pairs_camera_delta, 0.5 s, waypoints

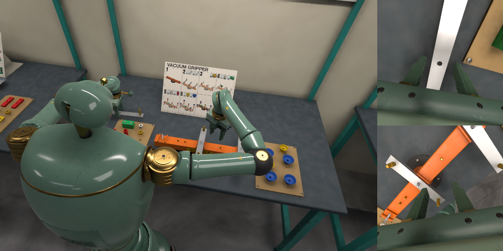R 129 42 1103, -3 69 72, 72 51 -46, 45. L -416 -84 1439, -3 69 72, -12 71 -69, 52. Base. Camera 1019, 3 -69 -72

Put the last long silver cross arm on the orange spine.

R: position x=+0 y=+0 z=+0 | L: position x=+0 y=+2 z=+3 rotation rx=+0.2 ry=+0.0 rz=+0.0 grip=-34 | base forward=+0 left=+0 turn_left=+0.0
